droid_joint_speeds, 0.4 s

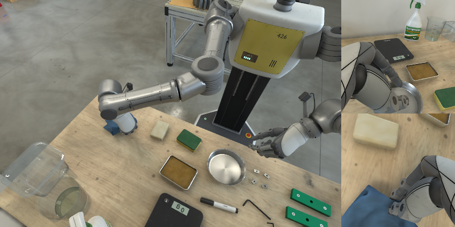R joints 95 0 117 71 -86 -85 -124, 622 -425 48, -17 -46 -87, 30 82 -49, 0, tips 17 41 135, 26 53 135, 9 55 136, -11 51 132. L joints 95 74 -93 119 -106 24 -93, 547 73 190, -9 -64 -76, -99 14 0, 8, tips 16 -33 134, 17 -68 136, 7 -47 80, -11 -43 71. Torso joints 737. Camera 948 -49 759, -54 -26 -80, -44 90 1

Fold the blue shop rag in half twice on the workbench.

[0.05, -0.12, 0.14, -0.04, -0.23, 0.24, 0.19, 1.00, 0.000, 0.000, 0.000, 0.000, 0.000, 0.000, 0.000, 0.000, 0.000, 0.000, 0.000, 0.000, 0.02, 0.01, -0.02, 0.00, 0.03, 0.00, -0.02, 0.92, 0.000, 0.000, 0.000, 0.000, 0.000, 0.000, 0.000, 0.000, 0.000, 0.000, 0.000, 0.000, -0.007]
